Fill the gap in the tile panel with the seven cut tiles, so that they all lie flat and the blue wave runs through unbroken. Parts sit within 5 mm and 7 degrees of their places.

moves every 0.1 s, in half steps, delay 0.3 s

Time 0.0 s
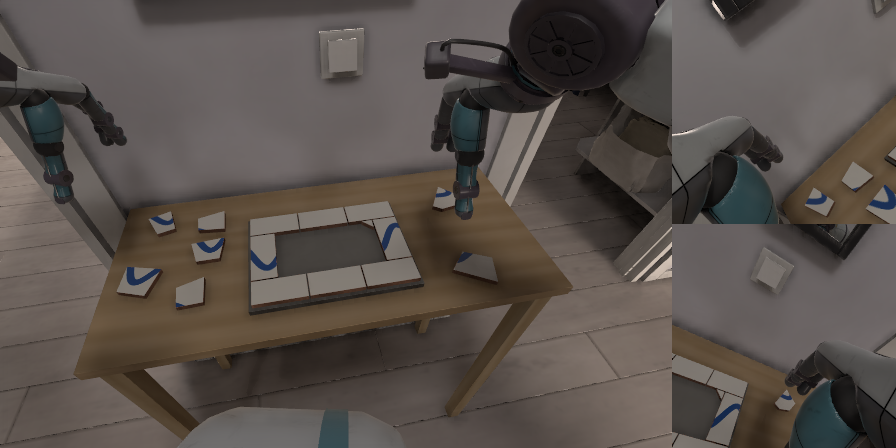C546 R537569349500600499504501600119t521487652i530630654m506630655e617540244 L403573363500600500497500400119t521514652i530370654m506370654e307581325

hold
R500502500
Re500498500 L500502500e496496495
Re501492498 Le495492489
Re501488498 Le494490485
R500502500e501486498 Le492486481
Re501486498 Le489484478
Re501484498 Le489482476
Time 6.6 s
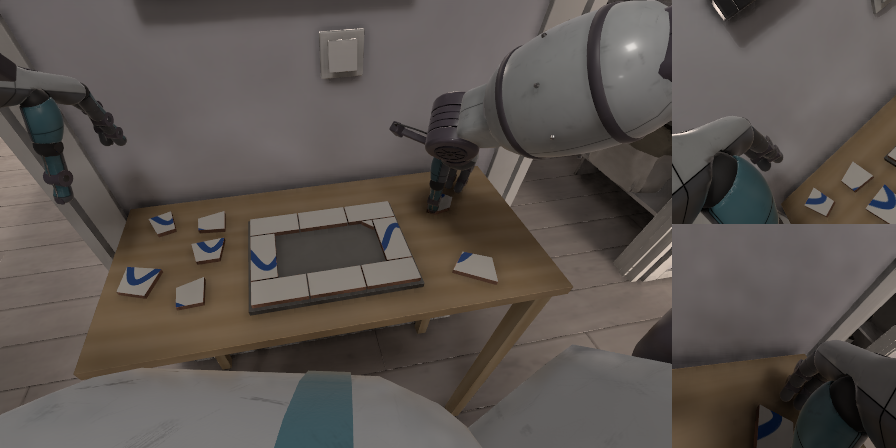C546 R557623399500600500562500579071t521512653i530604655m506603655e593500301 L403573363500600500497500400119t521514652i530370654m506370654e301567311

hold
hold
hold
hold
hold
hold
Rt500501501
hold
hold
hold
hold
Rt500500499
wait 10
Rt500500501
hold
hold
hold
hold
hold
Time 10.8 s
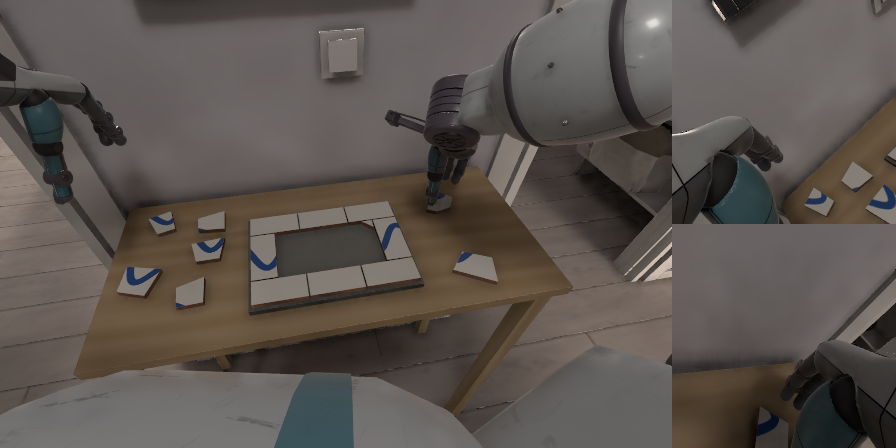C546 R553615397500600500557500582071t521512654i530604655m506603655e595496297 L403572363500600500497500400119t521514652i530370654m506370654e301567311

R500510500
R502524501
R502532501
R500532500
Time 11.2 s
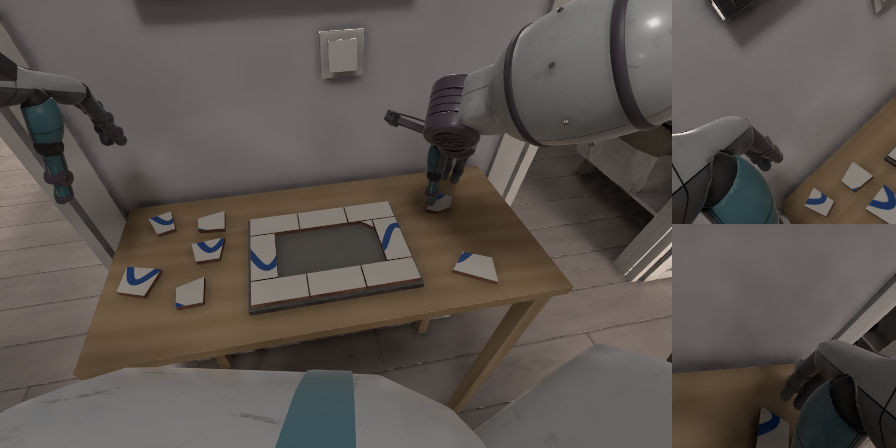C546 R553616397500600500556500583071t521512654i530604655m506603655e595496298 L403572363500600500497500400119t521514652i530370654m506370654e301567311

R500526500
R500518500
hold
R500502500
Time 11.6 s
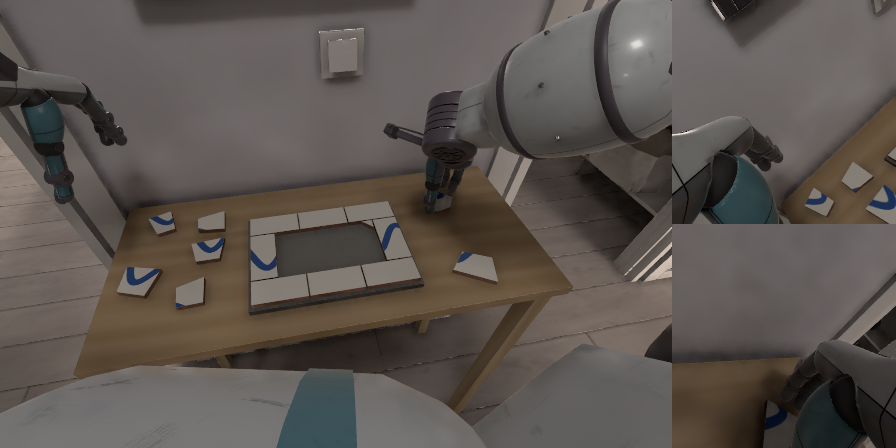C546 R553622397500600500556500583071t521512654i530604655m506603655e594499300 L403573363500600500497500400119t521514652i530370654m506370654e301567311

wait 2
Rt500502500i500497500m500496500
Rt500504500i500496500m500495500
Ri500496500m500495500
Rt500504500i500495500m500495500
Rt500504500i500495500m500495500
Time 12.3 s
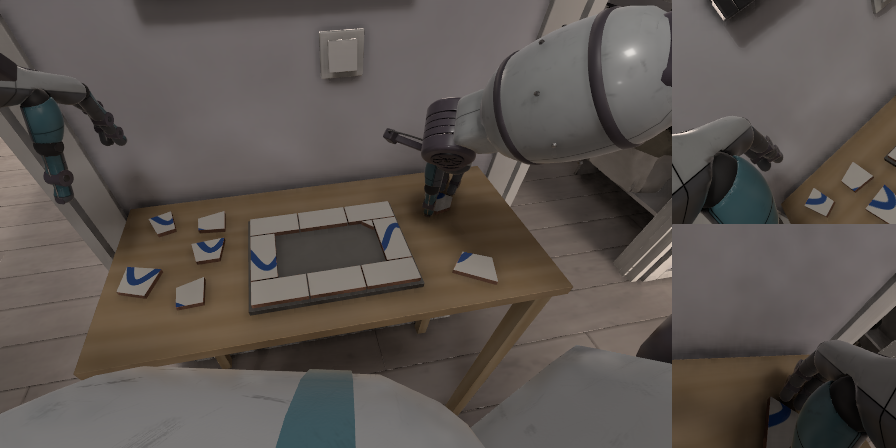C546 R553623397500600500556500583068t521513654i530602655m506601655e594500301 L403573363500600500497500400119t521514652i530370654m506370654e301567311

Ri500495500m500499500
Rt500499500i500499500
Rt500505499i500497499m500498499
Rm500497499
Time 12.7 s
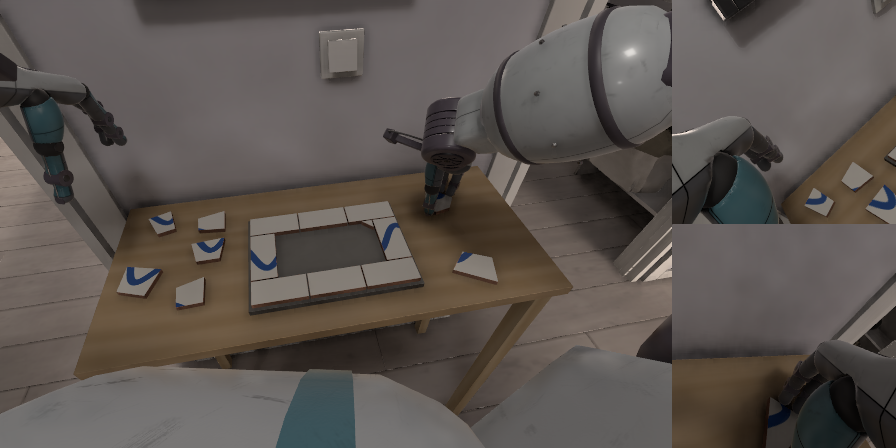C546 R553623397500600500556500583058t521518653i530596654m506596654e594500301 L403573363500600500497500400119t521514652i530370654m506370654e301567311

Rt500506499i500496499m500496499
Rt500505500i500496500
Rt501505500i500496500m500497500
Ri500496500m500497500
R500502500t501506500i500496500m500496500
Rt500507500i500495500
R500502500t500508499i500495499m500495499
R499502498t500508499i500495500
Ri500496499m500495499
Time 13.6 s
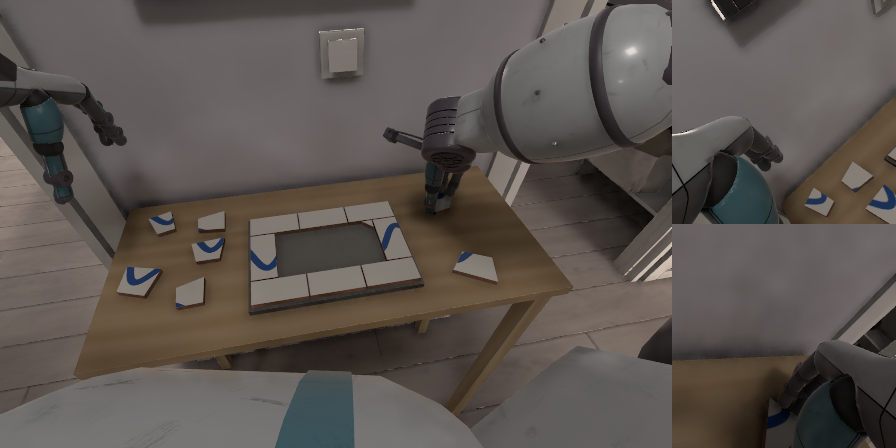C546 R553623397500600500556500583050t521522653i530592654m506593654e594500300 L403572363500600500497500400119t521514652i530370654m506370654e301567311

R500500500t501507499i500496499
Rt501508499i500495499
R500500500t501509498i500495499m500495499
R500498500t501510498i500494499
R500496500
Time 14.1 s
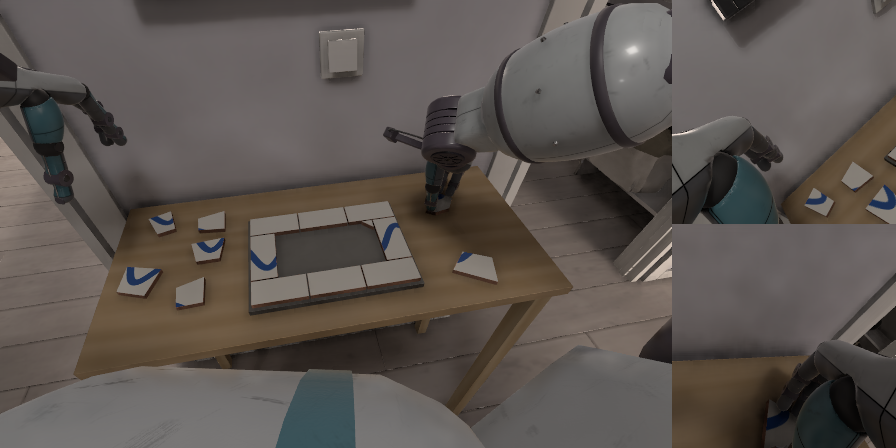C546 R553623397500600500556500583044t522525653i530588654m506591654e594499300 L403573363500600500497500400119t521514652i530370654m506370654e301567311

R500496500
hold
hold
R500486500
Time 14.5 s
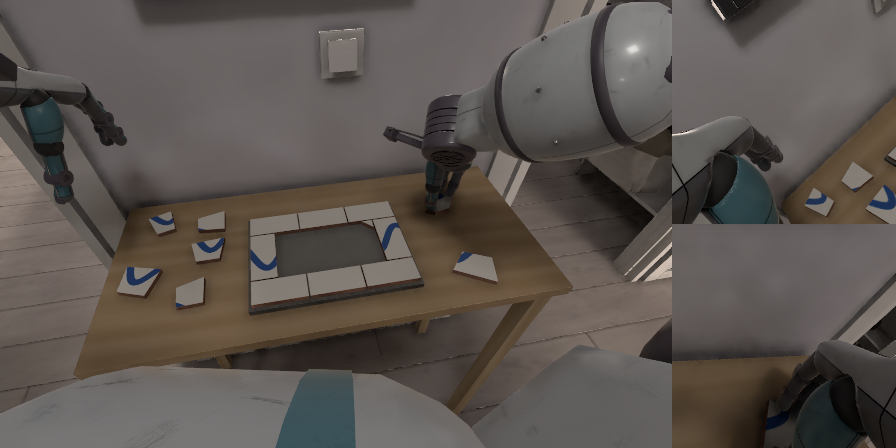C546 R553622397500600500556500583044t522525653i530588654m506591654e594499300 L403573363500600500497500400119t521514652i530370654m506370654e301567311

R500472500
R495458497500496500500
R490452495499486498500
R477462486499468498500
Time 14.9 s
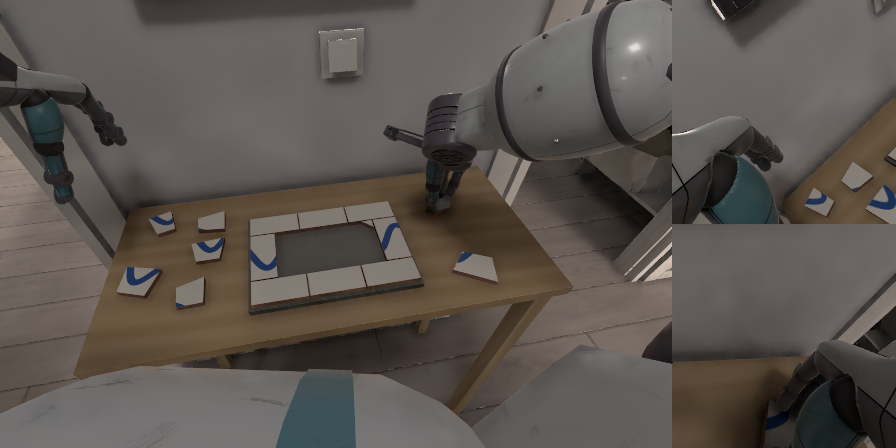C546 R553620397500600500557500582044t522525653i530588654m506591654e595498299 L404573363500600500497500400119t521514652i530370654m506370654e301567311

R464476477500450500500
R454490472500434500500
R445498468498424501500
R442502465498420501500e497468482
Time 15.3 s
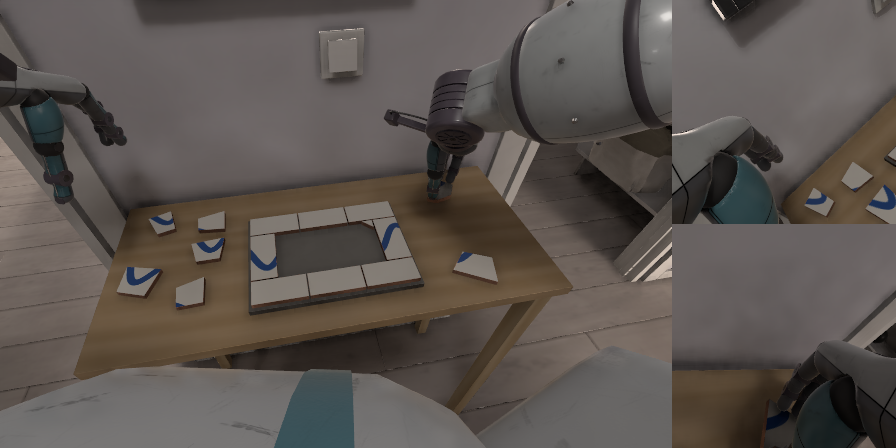C546 R549612395501600500541500591044t522525653i530588654m506591654e598494292 L403573363500600500497500400119t521514652i530370654m506370654e301567311

R442500467499422502500
R453498474499438502500
R468500482499454502500
R475502485499462502500
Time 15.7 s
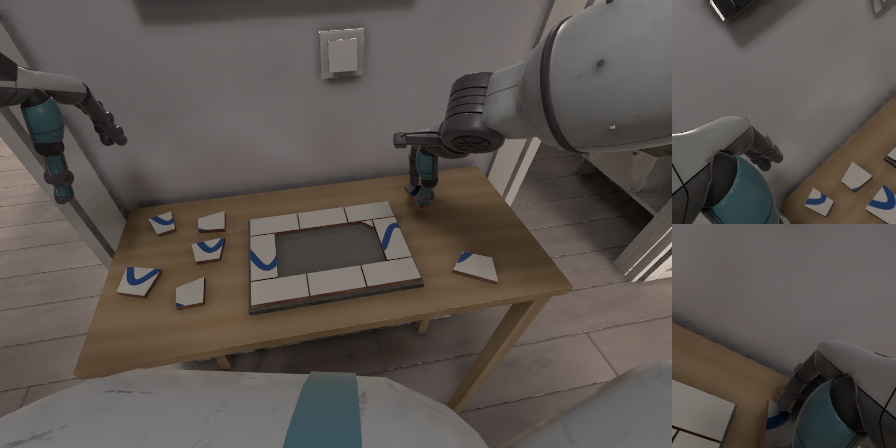C546 R537611388501600500486500599044t522525653i530588654m506591654e597488288 L404572363500600500497500400119t521514652i530370654m506370654e301567311

R475502486501466502500
R473500485501464502500
R468500482498456501500e377420570
R463498480498452499500e411452551
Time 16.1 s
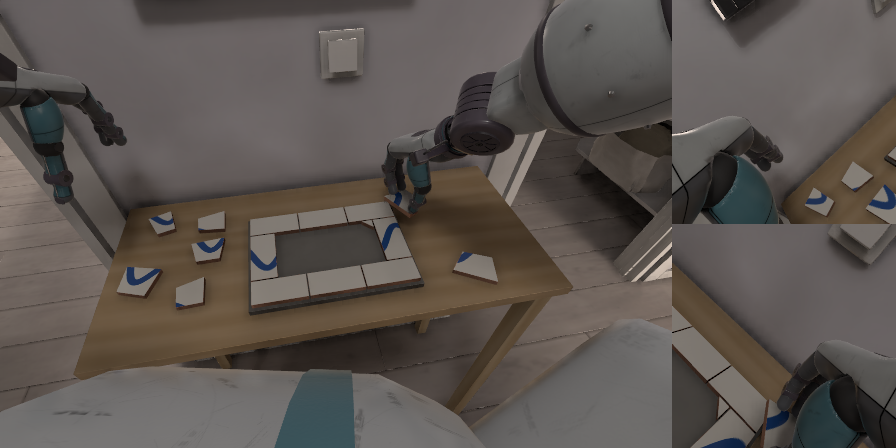C546 R530611384501600500452500588044t522525653i530588654m506591654e585474295 L404573363500600500497500400119t521514652i530370654m506370654e301567311

R460502476498448499500e454488534
R459502473498440501500e482506524
R455504467496432501500e489516526
R452506470498430499500e490520528
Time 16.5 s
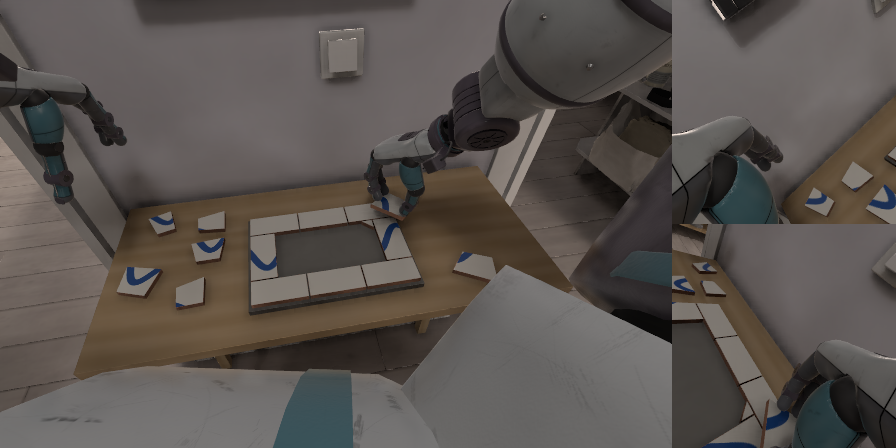C546 R522610380501600501426500567044t522525653i530588654m506591654e568464305 L403573363500600500497500400119t521514652i530370654m506370654e301567311

R450508473498434499500e493526531
R463512480498450501500e502532527
R477518486498468501500e508532521
R489520493498484501500e512530513
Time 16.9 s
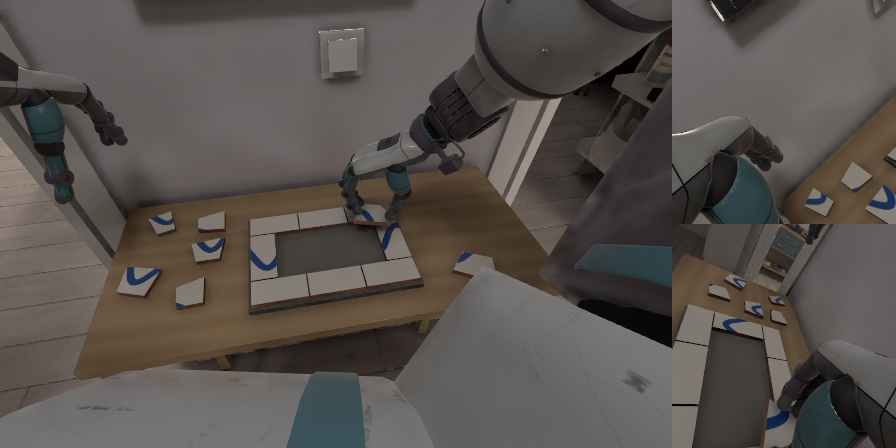C546 R512611373500600501403500523044t522525653i530588654m506591654e566468310 L404573363500600500497500400119t521514652i530370654m506370654e301567311

R498514499e514522504
R500508500e511514501
hold
hold
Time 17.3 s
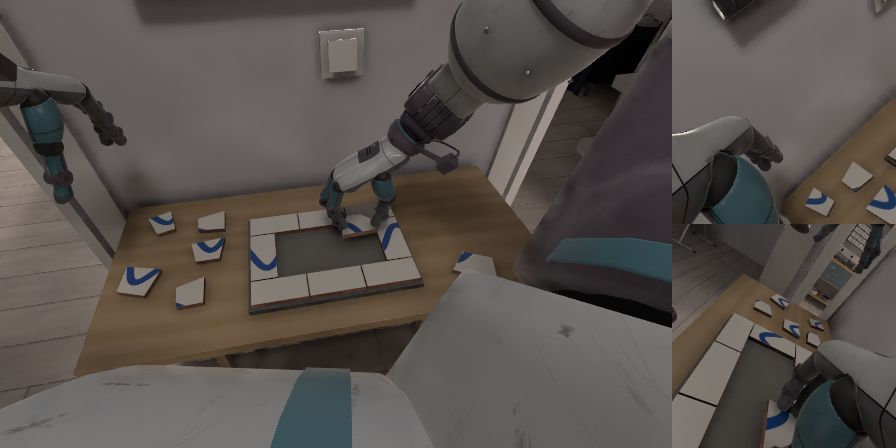C546 R508615371500600500400500502044t522525653i530588654m506591654e568474313 L404573363500600500497500400119t521514652i530370654m506370654e301567311

hold
hold
R499500498
R499502498500498500500e510508497
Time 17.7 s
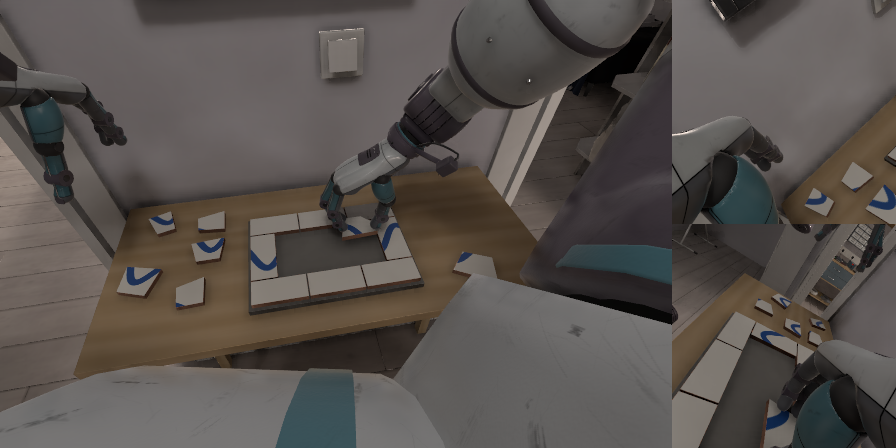C546 R508615371500600500400500502044t522525653i530588654m506591654e569474313 L403573363500600500497500400119t521514652i530370654m506370654e301567311

R501502498e515512495
R501504498e513512496
R499506498e512514499
R500510500e512514499
R502510501e514516498
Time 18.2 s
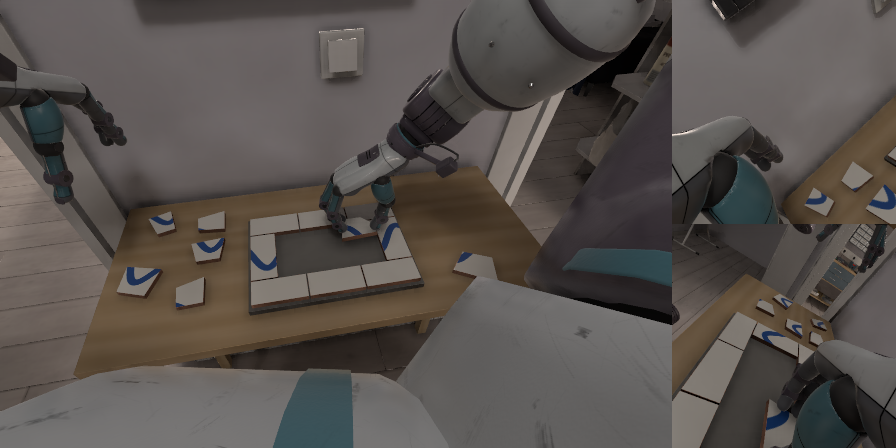C546 R508616370500600500400500501044t522525653i530588654m506591654e571476313 L403572363500600500497500400119t521514652i530370654m506370654e301567311

R505510503e514518498
Re508512500
hold
hold
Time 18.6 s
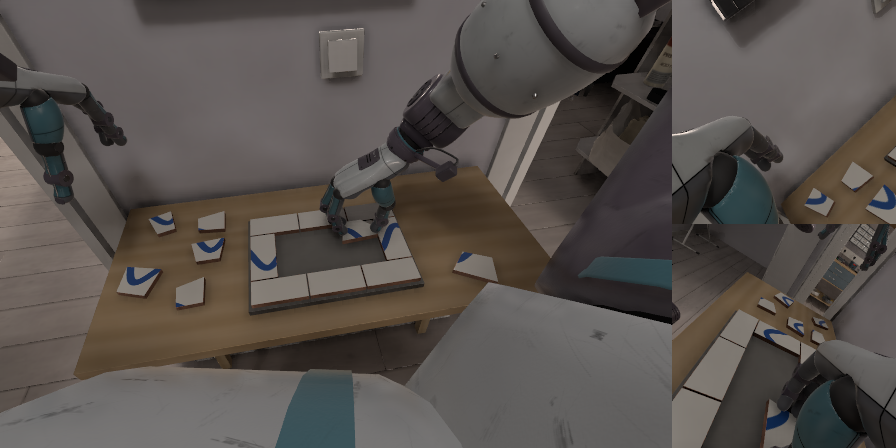C546 R508618370500600500400500501044t522525653i530588654m506591654e574480312 L403573363500600500497500400119t521514652i530370654m506370654e301567311

R500500500
hold
Rt500507499i500497499m500497499
Rt500501500i500502500m500502500e506506498
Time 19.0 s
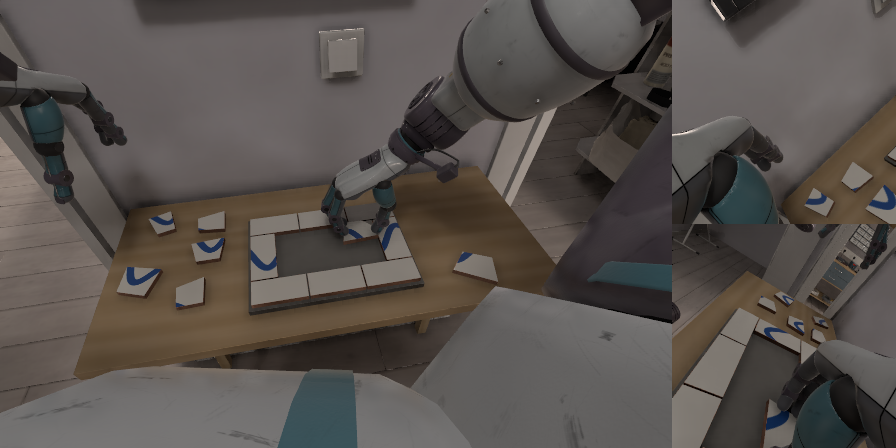C546 R508618371500600500400500501044t522525653i530588654m506591654e575480312 L403573363500600500497500400119t521514652i530370654m506370654e301567311

R500498500t499495500i500507500m500505500e513510494
R500496500t499493500i500508500m500506500e512508492
R502490499m500504500e512504490
R500484500t500497500e511500488
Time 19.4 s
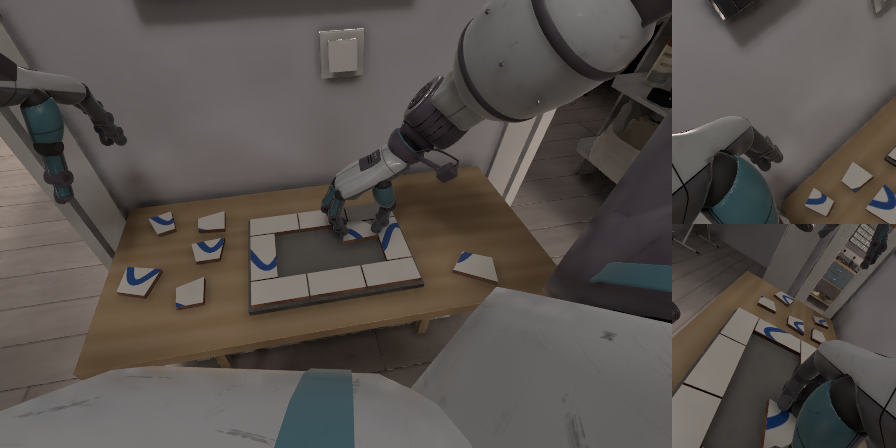C546 R508618371500600500400500501046t522525653i530591654m506593654e576481312 L403573363500600500497500400119t521514652i530370654m506370654e301567311

R504476499500496500500e516498483
R513470496500492500500e524500474
R536472489500478500500e537516468
R561482480500462500500e538524472
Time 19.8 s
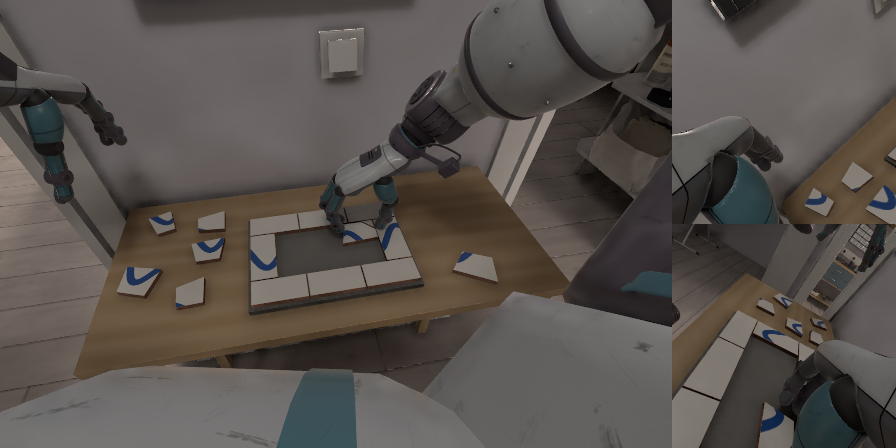C546 R509615371500600500400500500057t521519653i530597654m506597654e579481309 L403573363500600500497500400119t521514652i530370654m506370654e301567311

R582494474498450501500e531524478
R593498470498442499500e523522485
R601502468499436498500
R602500470499436498500
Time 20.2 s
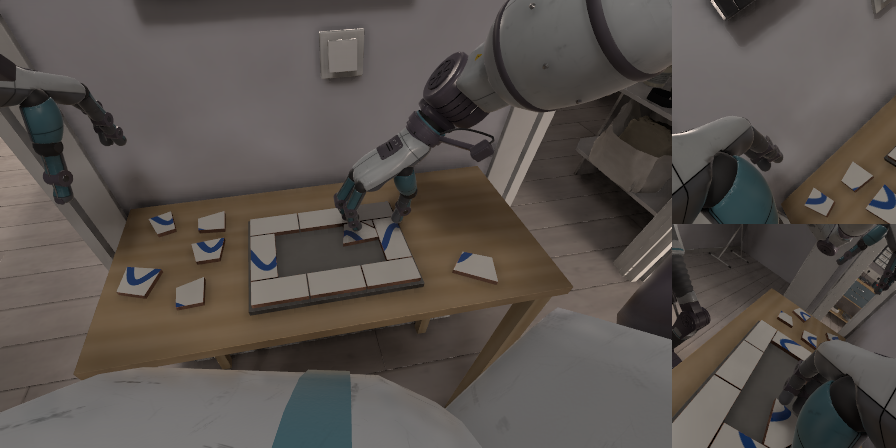C546 R521610367499600501403500474058t521519653i530597654m506597654e587485302 L404572363500600500497500400119t521514652i530370654m506370654e301567311

R601500468497436497500
R601502466496436495500
R595504470497438497500
R588506472497444497500
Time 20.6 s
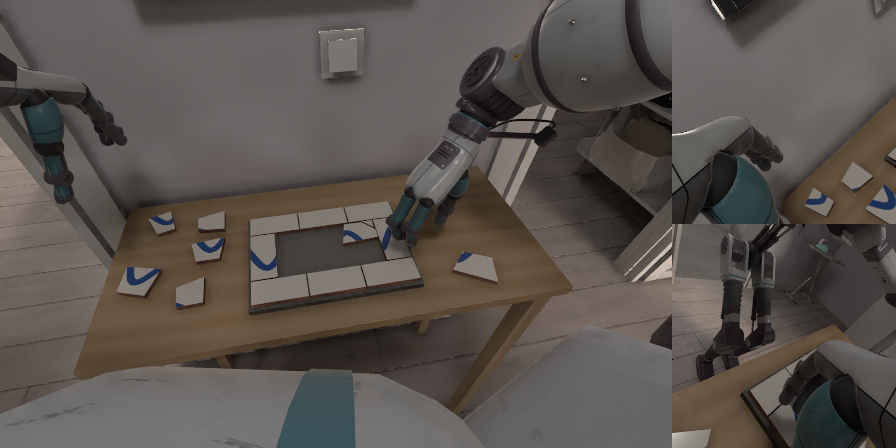C546 R543610360499600501426500433058t521519653i530597654m506597654e591489298 L403572363500600500497500400119t521514652i530370654m506370654e301567311

R567512478499458496500
R542518486499472496500
R521518492497486497500
R506514498
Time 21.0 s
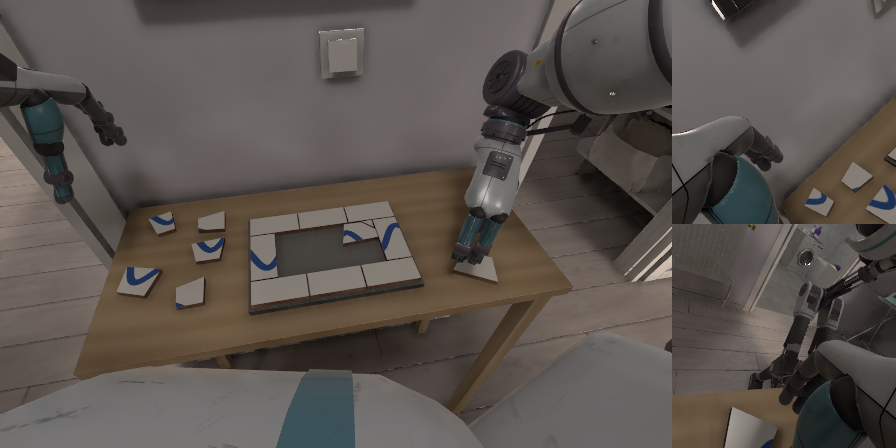C546 R561611353499600501458500409058t521519653i530597654m506597654e593490296 L404573363500600500497500400119t521514652i530370654m506370654e301567311

R500508500
hold
R500500500
hold
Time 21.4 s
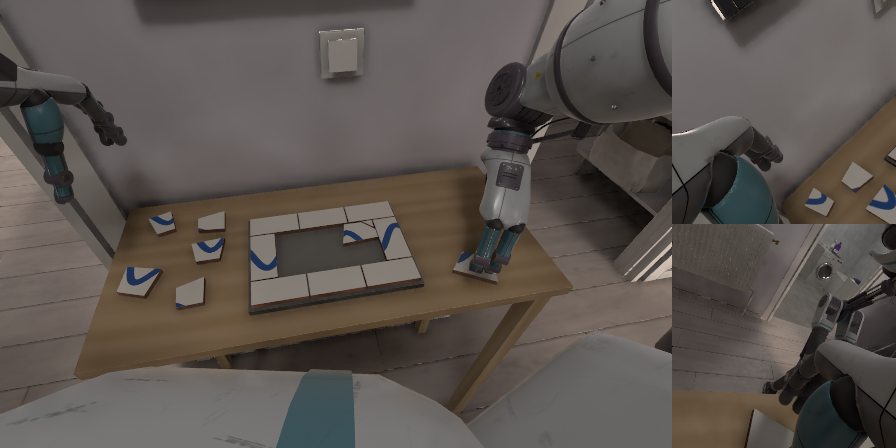C546 R564615352500600500464499407058t521519653i530597654m506597654e592491298 L403573363500600500497500400119t521514652i530370654m506370654e301567311

hold
R499510502
R499520502502498499500
R499530502
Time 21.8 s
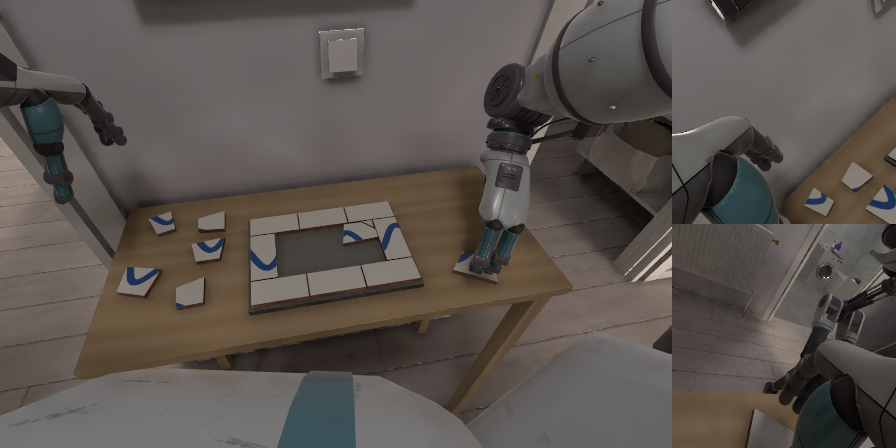C546 R564615352500600500464500407058t521519653i530597654m506597654e592491298 L403573363500600500497500400119t521514652i530370654m506370654e301567311

R500532500
R500528500
R500520500
R500510500
